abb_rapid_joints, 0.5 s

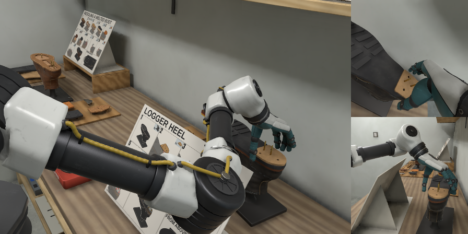R joints 10 62 87 26 -76 53, 428 -663 198, -3 -10 -99, 58 -81 7, 88, tips 15 -5 124, 21 98 126, 4 98 125, -13 105 122, -28 103 103. Torso joints 405. Base. Camera -337 -443 658, 90 4 -44, 7 -100 4
MoveAbsJ [9.5,61.8,87.3,26.3,-75.7,52.7], vmax, fine, tool0;
g_MoveTo 87.8;
Set_thumb [14.6,-4.8,124.4];
Set_index [21.4,97.7,126.0];
Set_middle [3.9,98.3,125.1];
Set_ring [-12.5,104.8,122.0];
Set_little [-27.8,102.6,103.2];
Set_torso [404.9];
Set_base [0.0,0.0,0.0];

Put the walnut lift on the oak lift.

MoveAbsJ [21.0,57.8,86.9,23.2,-85.0,46.6], vmax, fine, tool0;
g_MoveTo 87.5;
Set_thumb [14.6,-5.0,124.3];
Set_index [21.4,97.4,126.1];
Set_middle [4.0,99.0,125.4];
Set_ring [-12.5,98.8,122.0];
Set_little [-27.8,98.6,105.7];
